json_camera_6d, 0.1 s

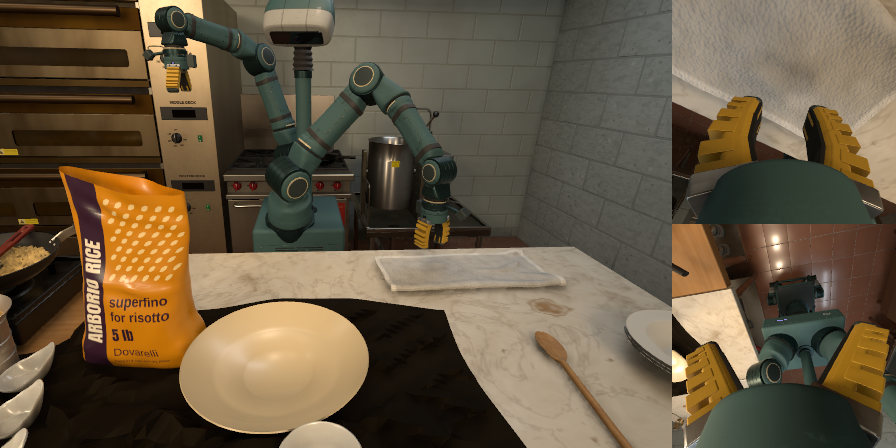R -483 -410 1150, -2 93 36, -8 -36 93, 87. L 261 47 1016, -1 93 36, -86 18 -47, 42. Camera 490, 2 -93 -36
{"right": {"position": [-0.483, -0.410, 1.150], "rotation": [-0.997, 0.012, -0.079, -0.078, -0.362, 0.929], "gripper": 0.087}, "left": {"position": [0.261, 0.047, 1.016], "rotation": [0.502, 0.318, -0.804, -0.865, 0.177, -0.470], "gripper": 0.042}}

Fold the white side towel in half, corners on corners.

{"right": {"position": [-0.483, -0.410, 1.150], "rotation": [-0.997, 0.013, -0.079, -0.078, -0.362, 0.929], "gripper": 0.087}, "left": {"position": [0.221, 0.055, 1.008], "rotation": [0.369, 0.342, -0.865, -0.929, 0.118, -0.350], "gripper": 0.040}}
